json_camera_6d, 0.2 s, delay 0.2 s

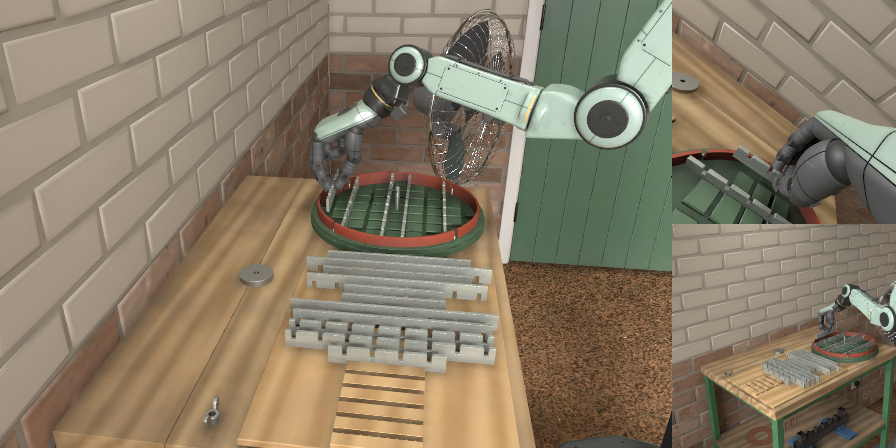R -3 -82 1185, -6 89 45, -99 -12 10, 0, tips 19 48 147, 30 67 150, 8 67 149, -14 51 67. Base. Camera 514, -1 -90 -44
{"arm": {"position": [-0.003, -0.082, 1.185], "rotation": [-0.144, 0.442, -0.885, -0.987, -0.122, 0.100], "gripper": 0.000, "thumb": [0.019, 0.048, 0.147], "index": [0.030, 0.067, 0.150], "middle": [0.008, 0.067, 0.149], "ring": [-0.014, 0.051, 0.067]}, "base": [0.000, 0.000, 0.000]}

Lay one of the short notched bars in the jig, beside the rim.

{"arm": {"position": [-0.003, -0.080, 1.186], "rotation": [-0.161, 0.431, -0.888, -0.984, -0.143, 0.109], "gripper": 0.000, "thumb": [0.020, 0.064, 0.142], "index": [0.028, 0.059, 0.147], "middle": [0.007, 0.060, 0.145], "ring": [-0.014, 0.051, 0.068]}, "base": [0.000, 0.000, 0.000]}
